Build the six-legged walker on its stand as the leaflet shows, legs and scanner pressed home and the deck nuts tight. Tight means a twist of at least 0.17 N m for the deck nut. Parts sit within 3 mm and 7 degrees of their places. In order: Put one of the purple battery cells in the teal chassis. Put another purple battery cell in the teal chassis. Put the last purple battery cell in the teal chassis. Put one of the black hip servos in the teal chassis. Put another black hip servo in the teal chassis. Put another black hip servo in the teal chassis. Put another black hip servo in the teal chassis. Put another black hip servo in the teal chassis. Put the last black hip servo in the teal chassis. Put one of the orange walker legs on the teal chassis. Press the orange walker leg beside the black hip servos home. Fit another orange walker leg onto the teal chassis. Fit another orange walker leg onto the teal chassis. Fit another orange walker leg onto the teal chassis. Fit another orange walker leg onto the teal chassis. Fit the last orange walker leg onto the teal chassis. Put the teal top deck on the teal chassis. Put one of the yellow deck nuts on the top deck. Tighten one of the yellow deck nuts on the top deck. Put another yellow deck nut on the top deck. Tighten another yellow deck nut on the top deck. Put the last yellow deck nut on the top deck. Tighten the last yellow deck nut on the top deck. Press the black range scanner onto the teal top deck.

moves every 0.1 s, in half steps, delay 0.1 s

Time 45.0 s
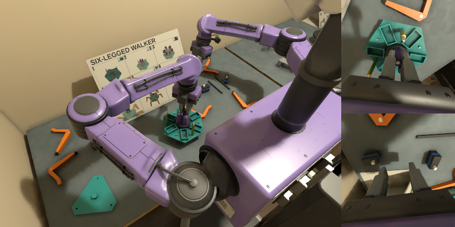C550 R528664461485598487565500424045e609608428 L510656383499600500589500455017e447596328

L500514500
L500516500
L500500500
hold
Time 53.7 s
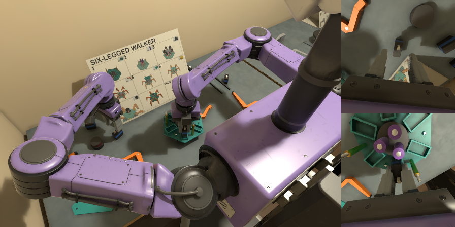C550 R508660364500600500600500505019e572602418 L439664373500600500418501557046e436588292

R501500498
hold
R501502496
R501506498
R501510498
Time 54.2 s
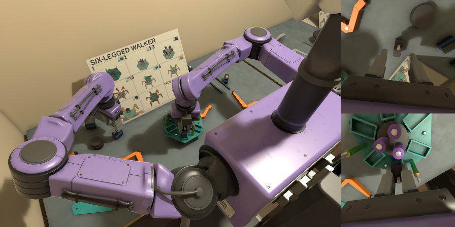C550 R509660364500600500600500505019e572602418 L440664373500600500418501557046e436588292

R500512500
R500514500
R500514500
R500514500e501518503
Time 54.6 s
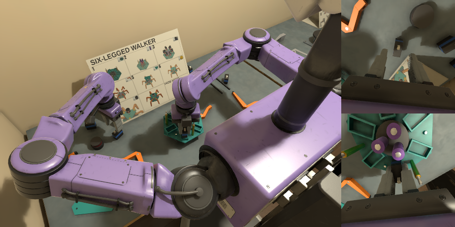C550 R509662364500600500600500505019e572603418 L440664373500600500418500557046e436588292

R500514500
R500514500
R500514500
R500514500
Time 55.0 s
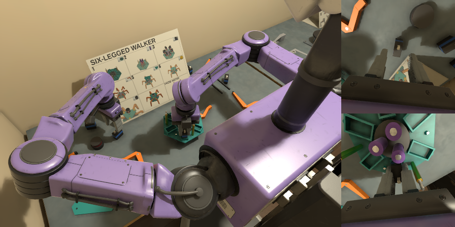C550 R509665364500600500600500505019e572606418 L440664373500600500418501557046e436588292

R500518500 L500500500
R500522500
R500500500
hold
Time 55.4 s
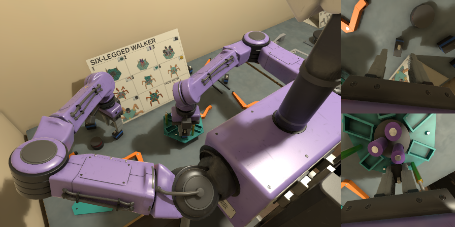C550 R509665364500600500600500505019e572606418 L440664372500600500418500557046e436588292

hold
hold
hold
hold
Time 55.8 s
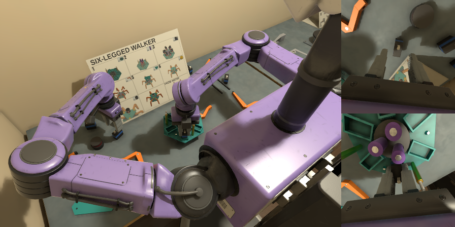C550 R509665364500600500600500505019e572606418 L440664373500600500418501557046e436588292

R500500500500500500510 L500532500
R500496500500500500505 L503560499
R500466500 L503576499500502500500
R500432500e501456498 L502566501500502500463
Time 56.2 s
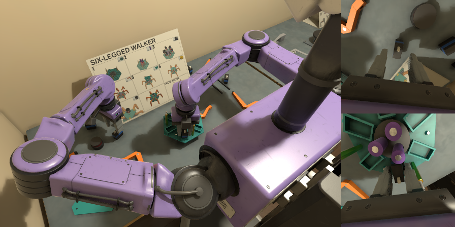C550 R509665364500600500600500505028e572606418 L440669372500600500418501557046e435590293

R500402500e503438497 L500540500
R500396500e504438495 L501518498
R500424500
hold
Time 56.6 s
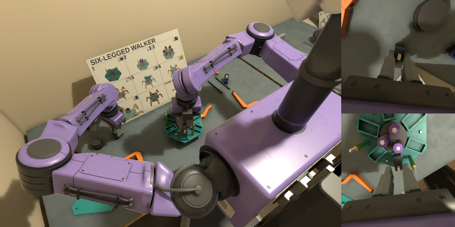C550 R509651364500600501600500505024e573597418 L440676373500600500419500558019e435592295

hold
R497500501
hold
hold
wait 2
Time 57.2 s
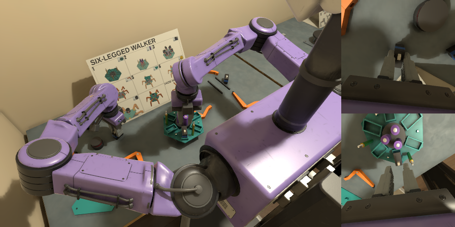C550 R509646364500600500600500505024e573594418 L440676373500600500419500558019e435592294

R497502503
hold
hold
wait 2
R510480520500500500522 L503472497
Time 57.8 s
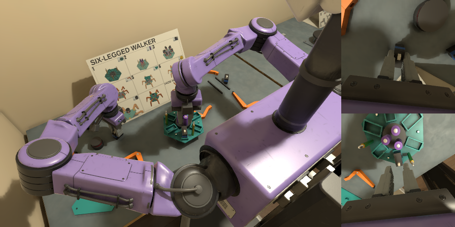C550 R508646364500600500600500505024e573594418 L440676373500600500419500558019e435592294

R526464547500502500500 L513434494e503480480
R550468586500506500500 L539396486500508500500e504468463
R576488616500510500500 L576386472500516500500
R590510636500512500500e640530547 L606396457500522500500
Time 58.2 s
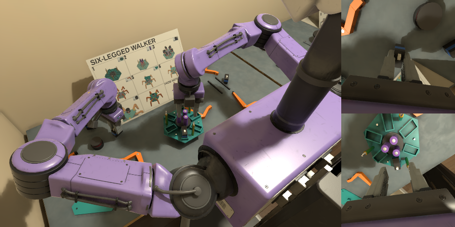C550 R512642371500600500600500504046e580592421 L442668372501600500419500559019e435589291

R593522645501512498500e646540537 L625414451498526499500
R590528646501512498500e645542522 L634428452498528499500
R590530646501512498500e640536507 L639434460498528499500
R591530645501512498500e633538496 L643436480498528499500
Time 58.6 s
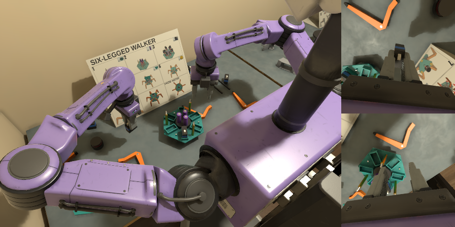C550 R527645395499600500600501497046e605597427 L462651364500600501428499570019e437583285

R593530645501512498500e624534486 L644442506498526499500
R592530647501514498500e607532480 L632476540498524499500
R592532649501514498500e595526476 L613516559498522499500
R590532648501514498500e581520475 L577562553
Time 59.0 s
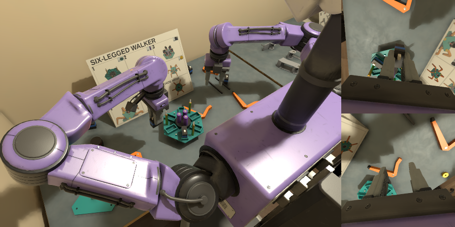C550 R543649420500600500599500490046e626604426 L485642364499600500440499580019e442573294

R591534645501512498500 L542588532
R584538634501512498500 L517584512
R575544618503510499500 L504564501
R553552584 L501536498
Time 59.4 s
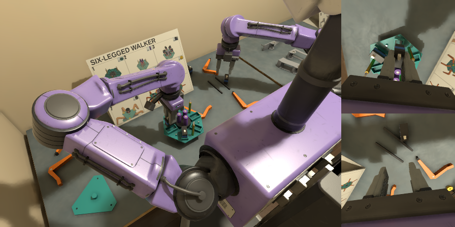C550 R559655445500600499598500482046e639607421 L496654371500600499445501584019e445575309

R533552552e511520493 L500516500
R514538522e503520497
Re501514498
R500506500 Le494508498
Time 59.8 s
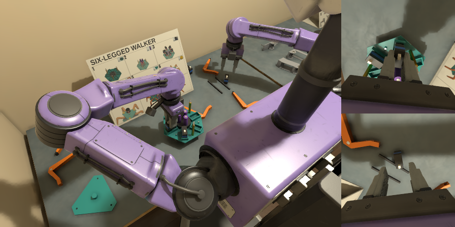C550 R566664456500600500598500479046e641610420 L496659371500600500445500584019e444576311

hold
hold
hold
hold
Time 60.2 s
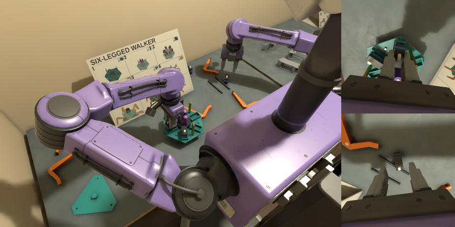C550 R566664457500600500598500479046e641611420 L496659371500600500445500584019e444577311

hold
hold
R501500498
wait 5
L502502501
L502506501
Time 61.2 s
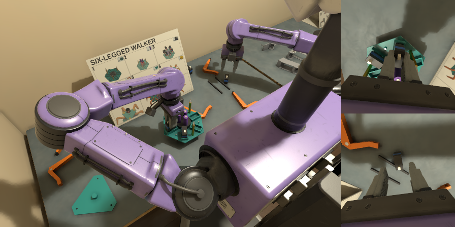C550 R566664456500600500598500479046e642611420 L496659371500600500445500584019e444577311

L502510501
L500514500
L500514500
L500514500
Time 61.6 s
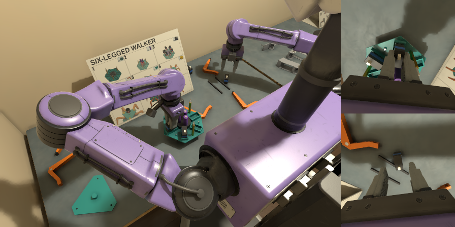C550 R566664456500600500598500479046e642611420 L496661371500600500445500584019e444578312

L501514498
L501514498
L501514498
L500514500
